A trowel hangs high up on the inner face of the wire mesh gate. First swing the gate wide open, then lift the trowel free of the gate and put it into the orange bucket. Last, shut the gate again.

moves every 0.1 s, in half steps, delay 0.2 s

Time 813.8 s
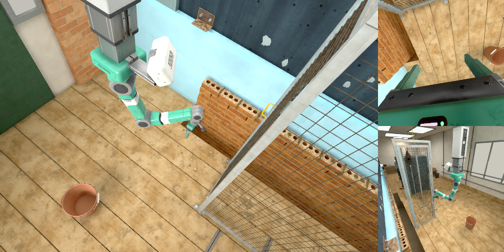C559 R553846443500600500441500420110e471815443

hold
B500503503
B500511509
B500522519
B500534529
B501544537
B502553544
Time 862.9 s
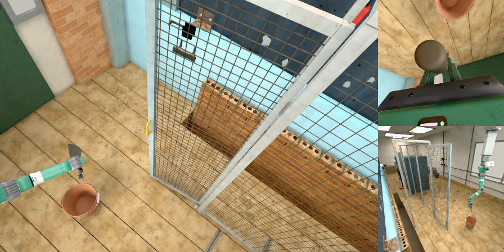C559 R359900389475593529425501433030e318806319

R496540421485476476500
R496542417483474474500
R498540417481472473500
R498540415481472473500
R498538417483474475500
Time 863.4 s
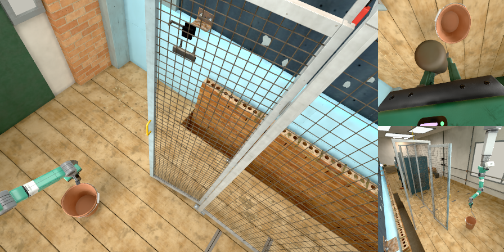C559 R358909372491599512440504420030e315813304

R501532427486478479500e531516430
R503524444489482482500e506508462
R499516466493486489500e489502484
R497512472494490494500e481502494
R499506485497494497500e485502499
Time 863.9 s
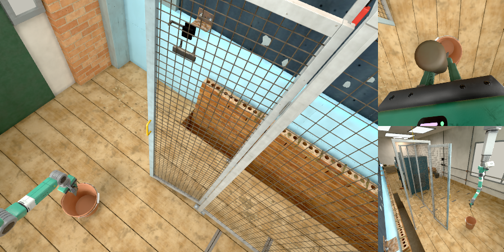C559 R358918352514599496459502409030e319818285

Re491502501
R497500501
hold
hold
R499500502500500500500e501504503
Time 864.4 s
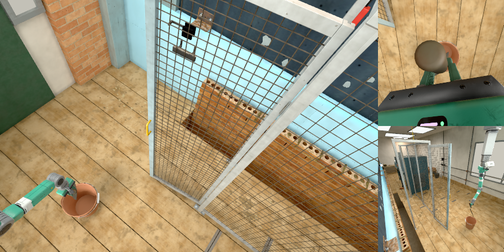C559 R358920348518598494464500407030e317818284

R499506502e499510504
R499516502e497518503
R499524502e497526503
R499530502e497532501
R499536502e500538500
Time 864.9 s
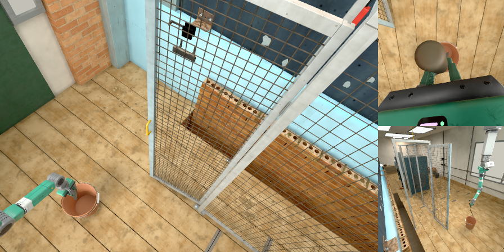C559 R358922348518598493464500407030e317819285

R499542502e506542502
R501550503e516542501
R501548503e515542501
R501540503e504542501
R497536503e496542501
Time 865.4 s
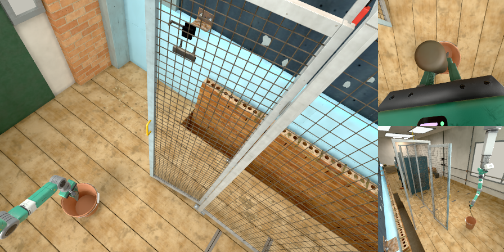C559 R357933348518598493464500407030e318829285

R499538504e496542501
R501540503e497542501
R499542502e499542502
R499540502e499542502
R499538502e496542501
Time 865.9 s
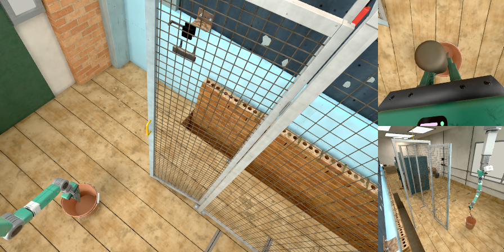C559 R358944348518598493464500407030e319840284

R501538503e500542500
R499540504e502542501
R499540502e499542502
R499540502e496542501
R499538502e496542501
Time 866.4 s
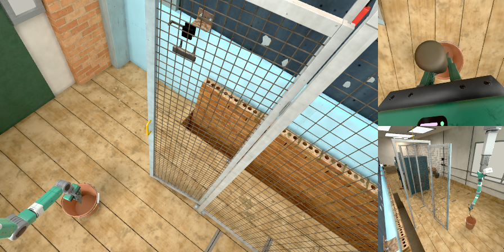C559 R358955348518598493464500407030e319850284

R501538503e497542501
R501538503e497542501
R499540502e497542501
R499540502e497542501
R499540502e497542501
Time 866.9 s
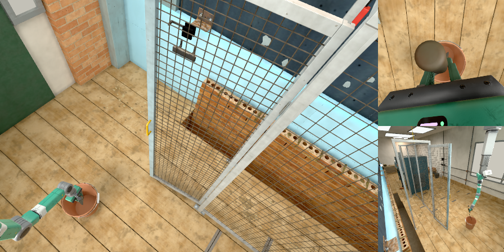C559 R358965348518598493464500407030e319861284

R501540503e504542501
R499540502e504542501
R499540502e499542502
R499538502e495542503
R499540504e499542502
